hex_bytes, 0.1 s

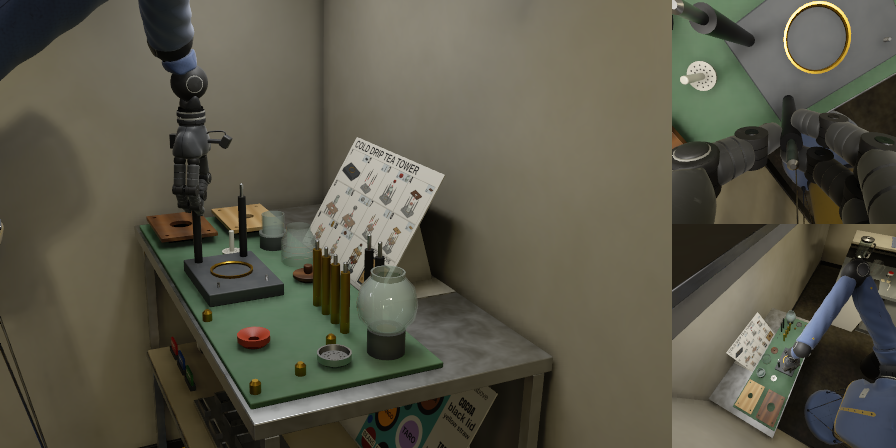R -302 470 1597, 0 100 1, -22 1 -98, 1, tips 0 -12 177, 15 15 178, -15 8 176. Base. Camera 643, 0 31 95, 100 -1 0

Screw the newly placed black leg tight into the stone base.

8078017F5804804923FFD800800800800800800800800800800800800
